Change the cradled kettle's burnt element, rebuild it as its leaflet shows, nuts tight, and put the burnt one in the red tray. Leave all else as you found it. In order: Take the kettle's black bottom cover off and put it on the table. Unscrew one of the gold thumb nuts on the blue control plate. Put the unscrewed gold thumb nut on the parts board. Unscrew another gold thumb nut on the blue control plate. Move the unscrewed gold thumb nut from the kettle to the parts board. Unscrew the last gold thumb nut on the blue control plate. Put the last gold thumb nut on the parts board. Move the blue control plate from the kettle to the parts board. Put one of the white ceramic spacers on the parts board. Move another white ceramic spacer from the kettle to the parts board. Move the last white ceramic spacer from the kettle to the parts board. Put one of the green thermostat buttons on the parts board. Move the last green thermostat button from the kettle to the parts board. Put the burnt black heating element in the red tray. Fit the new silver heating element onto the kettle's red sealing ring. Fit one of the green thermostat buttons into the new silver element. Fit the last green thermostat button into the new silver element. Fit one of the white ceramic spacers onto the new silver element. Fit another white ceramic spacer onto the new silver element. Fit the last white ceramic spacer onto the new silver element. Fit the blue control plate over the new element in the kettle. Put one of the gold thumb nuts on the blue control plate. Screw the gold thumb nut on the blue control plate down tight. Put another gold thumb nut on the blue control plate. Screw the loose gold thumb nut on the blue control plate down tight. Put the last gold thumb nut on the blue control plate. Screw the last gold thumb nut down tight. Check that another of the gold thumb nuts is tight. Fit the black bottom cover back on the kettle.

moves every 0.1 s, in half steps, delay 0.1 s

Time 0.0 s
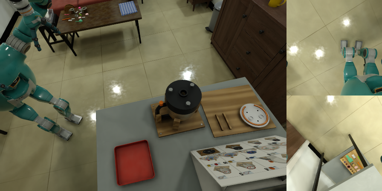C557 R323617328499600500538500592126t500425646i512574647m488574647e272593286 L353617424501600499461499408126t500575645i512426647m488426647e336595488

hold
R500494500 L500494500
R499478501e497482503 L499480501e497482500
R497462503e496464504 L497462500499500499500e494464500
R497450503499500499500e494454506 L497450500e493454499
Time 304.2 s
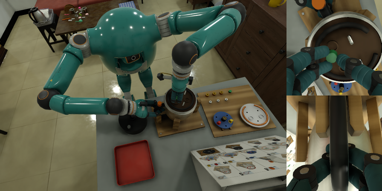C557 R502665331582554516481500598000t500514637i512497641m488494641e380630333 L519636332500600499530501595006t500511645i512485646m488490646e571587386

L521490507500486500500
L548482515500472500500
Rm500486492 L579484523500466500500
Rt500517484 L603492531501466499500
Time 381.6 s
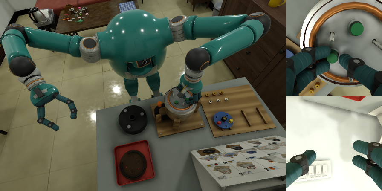C557 R414617301553554435578500563050t500466646i512533647m488533647e341593401 L531645335500600500427500569011t500515645i512486646m488487646e592595378

L500498500t500501500i500499500
hold
Li500501500
L501498499t500501500
L500486500i500500501
L500474500
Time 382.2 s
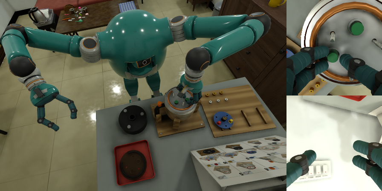C557 R414617301553554435578500563050t500466646i512533647m488533647e341593401 L531644335500600500427500569014t500516645i512485647m488485647e592594378

L500460500e494480506
L504452501500498500500i500501500m500501500e496476510
L524460507500488500500t500499500
L551474515500478500500
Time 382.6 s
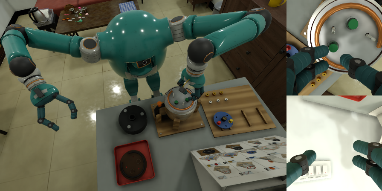C557 R414617301553554435578500563050t500466646i512533647m488533647e341593401 L532636335500600500426500568014t500516645i512485647m488485647e591591379

L583488525500472500500
L607494535500470500500
L620498539500470500500
L621500541501472499500
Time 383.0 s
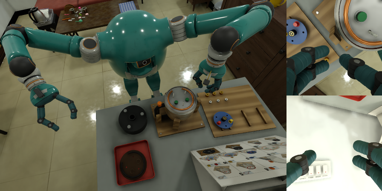C557 R414617301553554435578500563050t500466646i512533647m488533647e341593401 L555633343499600499412500548013t500515645i512485647m488486647e602593398

L621500538501472499500
L621504538501472499500
L616520538500472500500
L607542535499472499500
